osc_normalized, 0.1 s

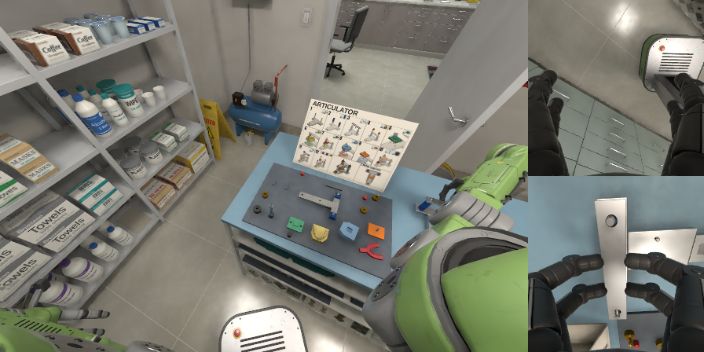R 355 -750 69, -1 -1 -100, -80 60 0, 19, tips 18 -19 130, 18 16 129, -18 17 130, -18 -18 130. L 202 461 86, 0 0 -100, 0 -100 0, 126, tips 18 74 147, 18 -74 147, -18 -74 147, -18 74 147. Base. Head -10 50. Camera 108 -16 699, 63 -11 -77, -17 -98 0

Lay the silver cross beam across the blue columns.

[0.001, -0.001, -0.004, 0.000, 0.000, 0.000, 0.94, 0.000, 0.000, 0.000, 0.000, 0.000, 0.000, 0.000, 0.000, 0.000, 0.000, 0.000, 0.000, 0.000, 0.000, 0.000, 0.000, 0.000, 0.000, -1.00, 0.000, 0.000, 0.000, 0.000, 0.000, 0.000, 0.000, 0.000, 0.000, 0.000, 0.000, 0.000, 0.000, 0.000, 0.000, 0.000, 0.000]
